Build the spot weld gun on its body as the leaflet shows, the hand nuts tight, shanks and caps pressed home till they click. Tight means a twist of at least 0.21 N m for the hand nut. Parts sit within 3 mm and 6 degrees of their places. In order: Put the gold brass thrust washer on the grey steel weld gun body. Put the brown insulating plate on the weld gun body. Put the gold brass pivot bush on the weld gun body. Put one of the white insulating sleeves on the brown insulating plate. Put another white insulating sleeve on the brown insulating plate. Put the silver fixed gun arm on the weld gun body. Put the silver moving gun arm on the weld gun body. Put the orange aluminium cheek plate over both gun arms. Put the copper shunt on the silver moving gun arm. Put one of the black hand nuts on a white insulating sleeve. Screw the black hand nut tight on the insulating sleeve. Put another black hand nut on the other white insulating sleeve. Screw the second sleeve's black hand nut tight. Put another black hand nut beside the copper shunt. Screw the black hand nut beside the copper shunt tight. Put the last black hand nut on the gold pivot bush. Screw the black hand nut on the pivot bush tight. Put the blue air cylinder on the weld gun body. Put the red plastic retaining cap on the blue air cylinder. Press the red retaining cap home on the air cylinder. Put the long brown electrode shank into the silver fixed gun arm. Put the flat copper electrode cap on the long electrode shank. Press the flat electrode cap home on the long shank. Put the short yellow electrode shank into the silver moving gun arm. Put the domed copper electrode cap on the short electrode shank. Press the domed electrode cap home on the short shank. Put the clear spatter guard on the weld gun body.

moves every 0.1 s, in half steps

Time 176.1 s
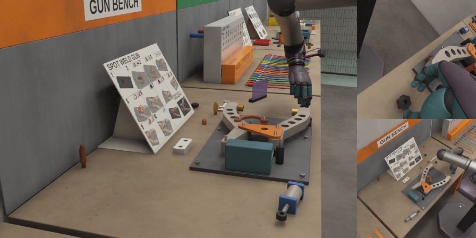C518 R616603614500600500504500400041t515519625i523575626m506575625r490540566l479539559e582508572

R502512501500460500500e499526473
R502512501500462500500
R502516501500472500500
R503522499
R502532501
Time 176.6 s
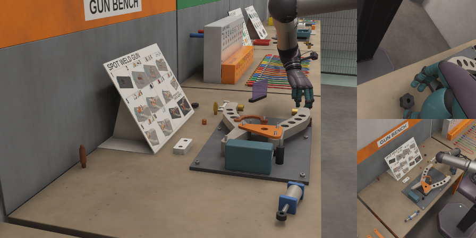C518 R616607614500600500524500403041t515519625i523575626m506575625r490540566l479539559e582512568

R502538501
R502530501
hold
hold
R503502499
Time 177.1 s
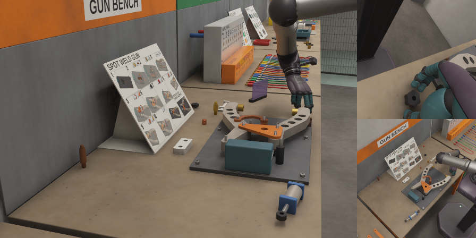C518 R616611614500600500524500403041t515519625i523575626m506575625r490540566l479539559e582515569

hold
hold
Rt500506500i500494500m500496500
R502502501
Ri500494500m500496501
Rt500505500i500494500m500496501
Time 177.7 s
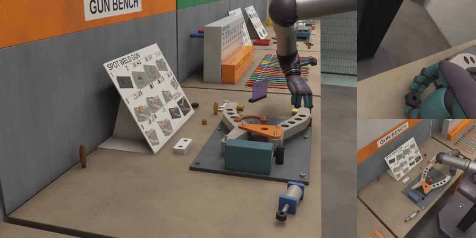C518 R616612614500600500524500403030t515525625i523568626m506571626r490540566l479539559e583516569

Rt500504500i500494500m500495500
Rt500504500i500494500m500494500
Rt499500500i500499500m500494500
Rm500495500
Rt500500499i500500499m500494499
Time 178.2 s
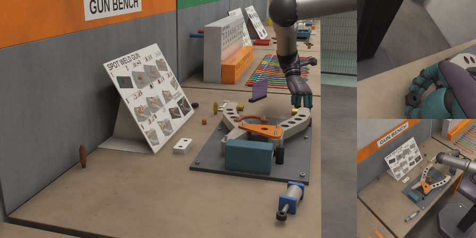C518 R616612614500600500524500403024t515525625i524565626m506563626r490540566l479539559e583516569

Rt501509498i500494498m500497498
Rt502515497i499492498m500496498r500500497l500500497
Rt501512498i499494499m500499499l501500497
Rt501512498i499494499m500497499r500500497
Rt501512497i499492498m500495498r500500497l501501498
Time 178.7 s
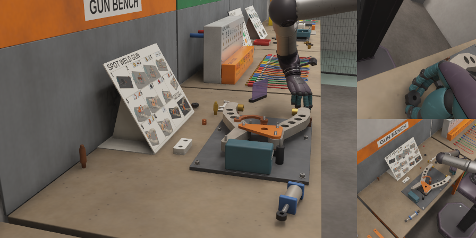C518 R616612614500600500524500403021t515528625i524564626m506563626r490540563l479539557e583516569

R503494499t501513497i499491498l501500498
R503472499t502514496m500494497r500500497l500500498
R502444496r500500497l500500498
R495414487500498500500i498491497l500500498e488450468
R486394472500496500500t502515496r500501497l500501498e486436448
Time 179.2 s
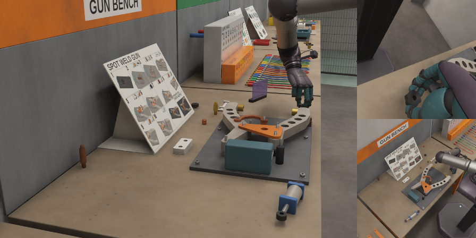C518 R615603613500600500525500403021t515528625i524564626m506563625r490540559l479540553e581511567

R472398448500492500500l500501498e487436420
R458412422498486499500t502517495i499490497m499494498
R448438400498482499500t502518495i499489497m499493498r500501499l500501499
R439460386498480499500
R436476378500480500500t503518495r499501499e519462364
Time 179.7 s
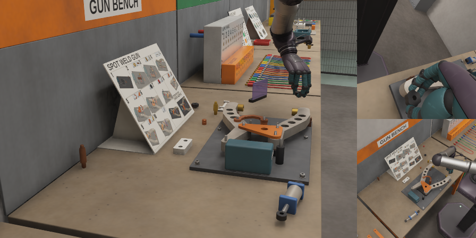C518 R606588596500600500535500406020t514528624i525564626m506562625r490542557l478541551e580499546

R434484377500478500500r499501499
R435486375500478500500
R433486374498478499500
R435488375498480499500e545466389
R434488377498478499500e548470397
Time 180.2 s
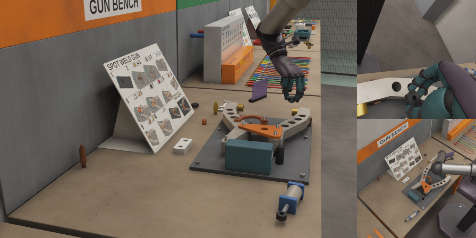C518 R592586571501600500548500413020t515528624i525564626m506562625r490542556l478541551e587491521

R434488377500478500500e549476408
R432488376500478500500e552472416
R434486377500478500500e549476428
R437488380498480499500e544482441
R446496395498482499500i497488496r500501500
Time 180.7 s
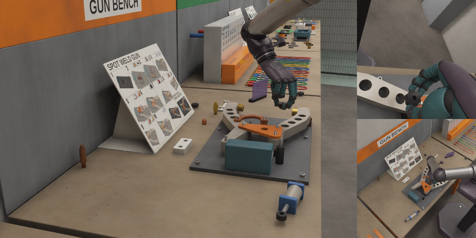C518 R578584546501600501561500421020t515528624i525564626m506562625r490542556l478541551e597486504

R457510415500486500500
R472528444499490502500
R484542467
R495536487
hold
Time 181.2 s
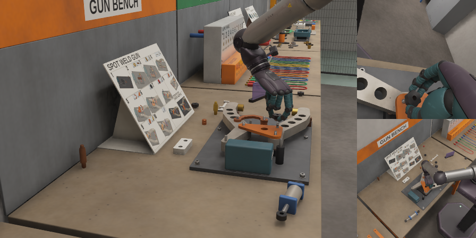C518 R573589536501600500565500424020t515528624i524564626m505562625r490543556l478541551e599489501

hold
hold
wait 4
Rm501495498
hold
hold
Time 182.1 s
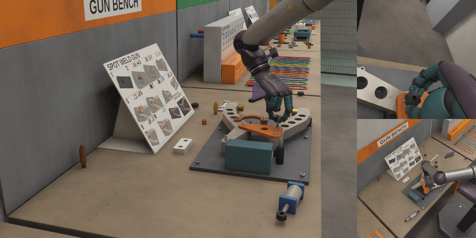C518 R573590536501600500565500424020t515528624i524564626m506562625r490543556l478541551e599489501

R504502502502500496500
R506504501503500493500
R506506501
R504506502
R504508502
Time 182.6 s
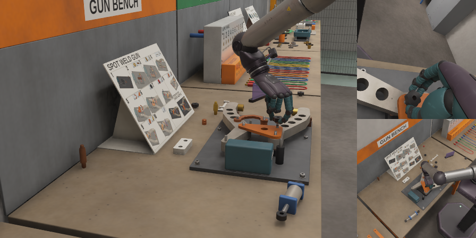C518 R574591536504600502565499424020t515528624i524564626m507562625r490543556l478541551e599491501

R504512502
R504514502
R502514501
hold
hold
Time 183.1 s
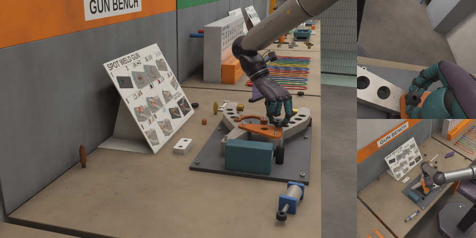C518 R574593536504600502565499424020t515528624i524564626m507562625r490543556l478541551e598492501

hold
R504502502500522500500
R504502502502544501500e493490510
R501502503502560501500
R501502503502568501500
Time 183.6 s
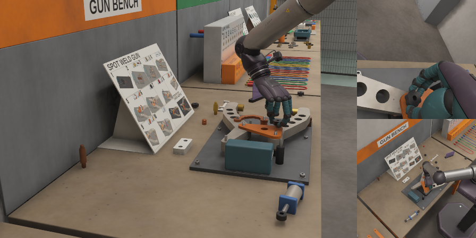C518 R574594536504600502551499414020t514528624i524563626m507562625r490543556l478541551e598491503

R501500503502570501500t505518495i498488496e497480507
R501500503504572502500
R503502503504572502500
R503502503504568502500
R503500503502550501500
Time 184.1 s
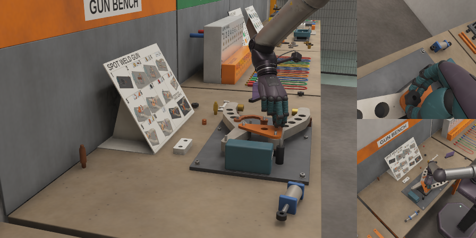C518 R573594537504600502506501400020t515528625i524564626m507562625r490543556l478541551e597486504

hold
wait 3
Rt503514496i498490497m500497499
R504498502t501505499i499497499m500499500
Rt500499500i500501500m500501500
Rt500497500i500503500m500503500
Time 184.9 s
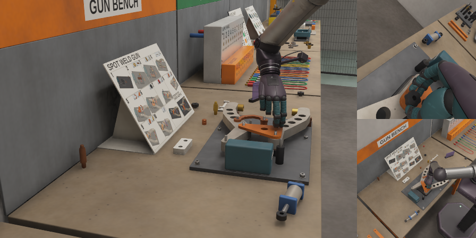C518 R573593537504600501493502400022t515527625i524565626m507563625r490543556l478541551e597484504

Rt500495500i500505500m500505500
R504498502t500484499i500516499m500517499r500498503l500499501
R505494502498500505500t500475500i500526500m500527500r500497504l501498505
R505488502498500510500t500480500r500498506l500499504
Rl500499503
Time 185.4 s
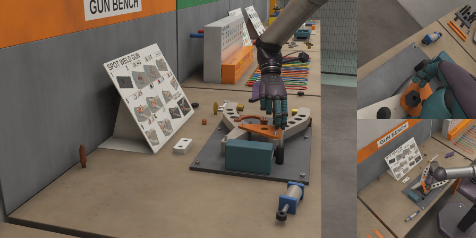C518 R574593537502600501493501400070t515504625i524590626m507589625r490540560l478540555e597483505

R505492502l500500502
Rr500500502
Rr500500502l501500502
Rr500500502
Rr500500502l500500502
Rr500500502l500500502
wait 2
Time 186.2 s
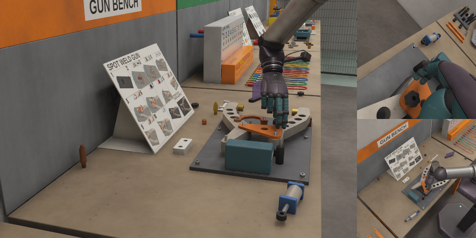C518 R574592537500600501493501400077t515501625i524593626m507592625r490540566l478539559e598483504

R481500487487500501500
R464500473475500502500e476514529
R464498462471500502500
R480496461472500503500
R511494476479500502500
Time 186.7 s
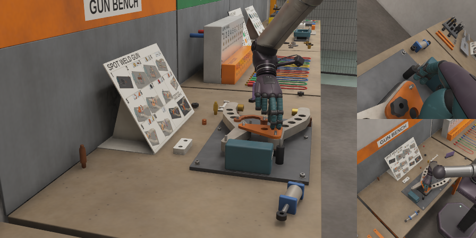C518 R569592531499599486493486401077t515501625i524593626m507592625r490540566l478539560e594484509

R536496492
R550498496
R553498484t501501500
R538498464t502503500
R520498450t504505501
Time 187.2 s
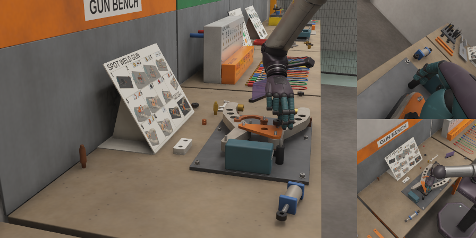C518 R577592527499598482493482402082t515495624i524593626m507592625r490540566l478539560e595483508

R492498448t503508501e520492474
R468500459t500509501e515494480
R452500485t497510501e501502498
R449498512t493506500e490508513
R463498538t491501500
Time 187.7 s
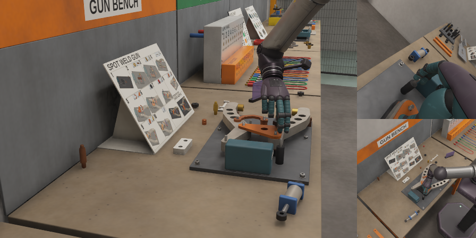C518 R571591522499598482493482402067t519510625i524593626m507592625r490540566l478539560e597482505

R485500554t492496499
R511500553t495492499
R535502544t499489499
R551502518t502488499
R553500493t505490500
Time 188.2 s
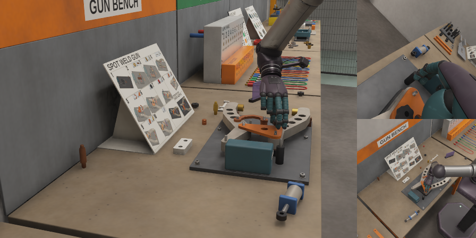C518 R572592530499598482494482402075t506502623i524593626m507592625r490540566l478539560e594484510

R541500468t509495501
R522500451t511499501e524490465
R492500448t509504501
R468500459t504507501
R454500484t499508501
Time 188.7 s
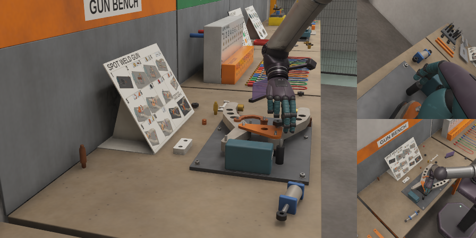C518 R575592522500598482493482402081t525497624i524593626m507592625r490540566l478539560e597482505

R449498510t495508501
R462500538501500503500t493504500
R480500555t491498500
R510502557t488491499
R535502548t491484499e490514513
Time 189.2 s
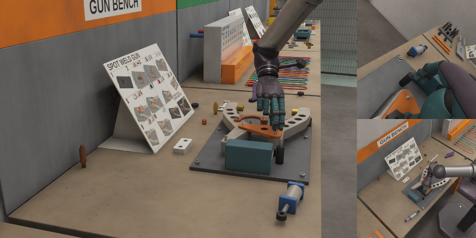C518 R569592527498598482493482402064t511513624i524593626m507592625r490540566l478539560e594483509

R553504523t497481499
R554502496t503484499
R541500468t507491500
R519500452t508498500
R491500452t507502501
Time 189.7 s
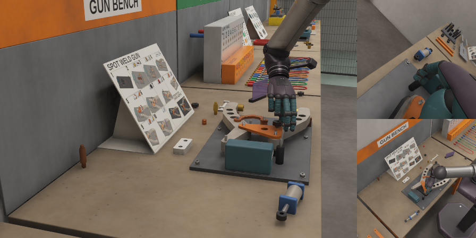C518 R577592526498599483493483402087t513490623i524593626m507592625r490540566l478539560e596482507

R468500459t504507501
R453498483t499509501e497506501
R448498510t494511501
R460500537t491507501
R478502556t489500500
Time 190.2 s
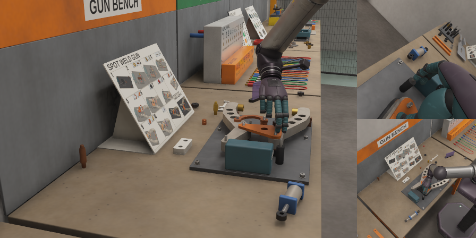C518 R570592522499598482492482402067t525510625i524593626m507592625r490540566l478539560e596482506

R509504559t487492499
R535504550t489485499
R553502523t496482499
R555500494t502485499e512500483
R541500468t506492500e520494469
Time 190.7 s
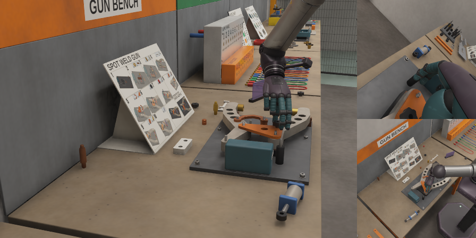C518 R575592529498598483493482402082t505495622i524593626m507592625r490540566l478539560e594483509

R519500452t509497501e523492468
R491500450t509503501e520492474
R468500458t506508501
R453500482t500511501
R448498510t494510501
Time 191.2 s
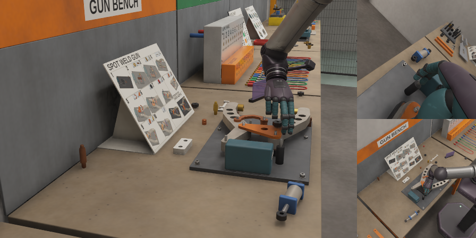C518 R574592521499598483492483402081t526497623i524593626m507592625r490540566l478539560e598482505

R460500537t492506501
R479500557t490499500
R510502557t489493499
R532502551t492487499
R537504545507500499500t498484499
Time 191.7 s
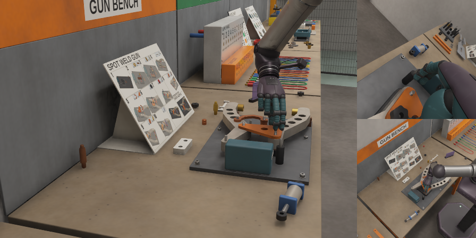C518 R571592529498598483493482402072t507506624i524593626m507592625r490540566l478539560e594483510

R528502541516500498500t503487500e506506485
R516498538525500498500t506492500
R507494534531500499500t505501501
R505494524525500498500t504504501
R502494514t502505501
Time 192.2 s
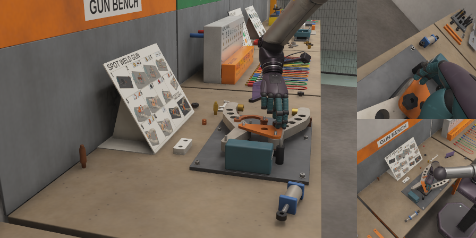C518 R574592536500600498493498400078t514499624i524593626m507592625r490540566l478539560e597483506

Rt501503500
hold
hold
hold
R504500502500486500500t500506500i500496500m500494500
R504502502500474500500t500512500i500489500m500488500
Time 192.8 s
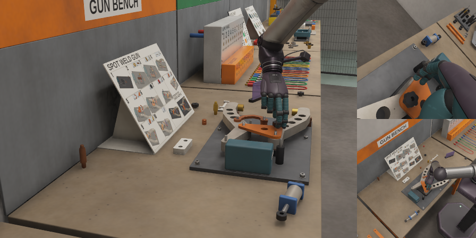C518 R574592537500600500496500400071t515504624i524591626m507589625r490540566l478539560e597483505

R502504501500462500500t500512500m500488500
R502504501500458500500t500511500i500490500m500488500
R502504501500456500500t500503500i500491500m500495500
R503504499500454500500t500503500i500495500m500495500e505524489
R503506499500454500500t500503500i500496500
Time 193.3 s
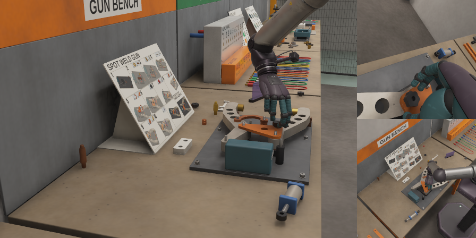C518 R574593537500600500522500403046t515515624i524576626m507576625r490540566l478539560e597486504

R503506499500454500500
R502504501500454500500t500501500i500497500
R502504501500454500500t501507499i499495499m500496499r500500498l501500499
R504504502500456500500t500501500i500500499m499500500r501500500l501500500
R504504502500460500500i500501500m500501500r500500501
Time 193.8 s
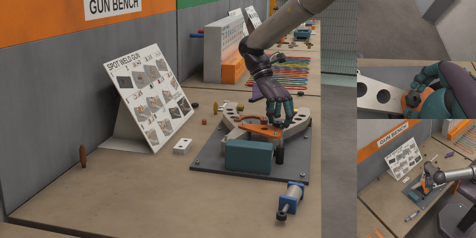C518 R574594537500600500552500415036t515521624i523572625m506572625r490540565l479539559e598490502

R502502501500472500500r500500501
R502500501500484500500t500499500
hold
hold
hold
Rt500505500i500494500m500495500
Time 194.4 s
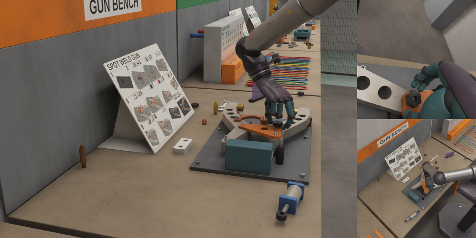C518 R574595537500600500562500422040t515519624i524574626m507575625r490540566l479539559e598492501

hold
Ri500494500m500495500
Rt500504500i500494500m500495500
Ri500494500m500495500
Rt500504500i500494500m500495500
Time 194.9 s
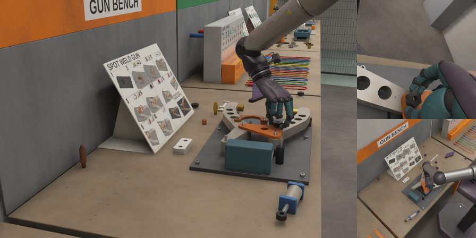C518 R574595537500600500562500422026t515525624i524565626m507567625r490540566l479539559e598492501

Rt500499500m500495500
Ri500499499m500495500
Rt500507498i499495498m500498499
Rt502522494i498489496m499493496r500500497l500500498
Rt503531489i498484495m499488494
Rt502524493i498487496m499490496r500500497l500500497
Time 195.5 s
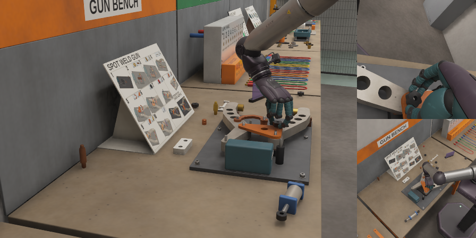C518 R574595537500600500562500422021t515527624i524563625m506563625r490540564l479539558e598492501

R502498501500502500500r500500497
R504498502500520500500t502524493i497486496m500490496r500500497l501501498
R502498501500540500500t502525492r500500497l501501498e494494508
R502498501499558502500i498486495m500489495r500500497l501501498
R502498501499564502500t503526491l500500498
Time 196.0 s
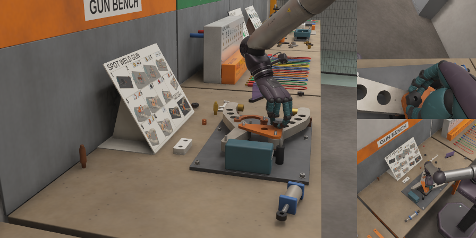C518 R574595537500600500544500410020t514527624i524562626m507564625r490540560l479541554e598491502

R502498501499568502500t504526491m499488495r500501497l500500498
R502498501500568500500l500500498
R502498501500568500500e499478506
R502498501500568500500
R502498501500568500500t505526491r499501499l500501499
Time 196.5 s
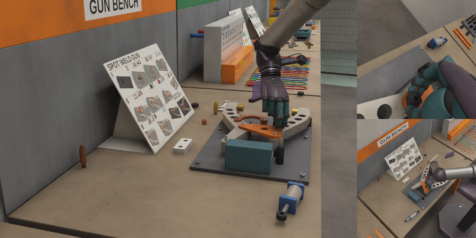C518 R574595537500600500498500400020t514527624i525561625m506564625r490541557l479541552e597486504

R501498503499566502500
R501498503499566502500
R501498503500568500500r500501499e509474495
R501498503500568500500
R502498501500568500500
